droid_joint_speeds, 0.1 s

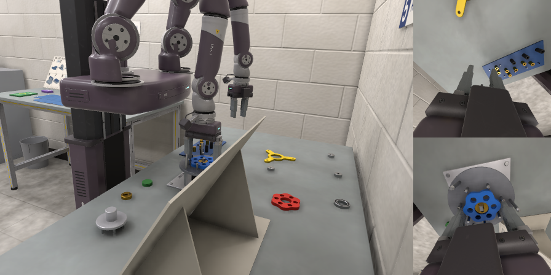R joints -34 24 49 113 0 -7 -49, 254 -58 79, 1 0 -100, 99 -11 1, 81. L joints 31 10 49 110 -1 11 -74, 288 326 145, -1 0 -100, -70 -72 1, 40. Torso joints 795. Base. Camera 482 -817 409, -26 91 -31, 96 29 4

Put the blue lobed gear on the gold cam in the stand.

[0.00, 0.03, 0.01, -0.03, 0.02, -0.01, -0.02, 0.24, 0.00, 0.00, 0.00, 0.00, 0.00, 0.00, 0.00, 0.58, 0.000, 0.000, 0.000, 0.00]
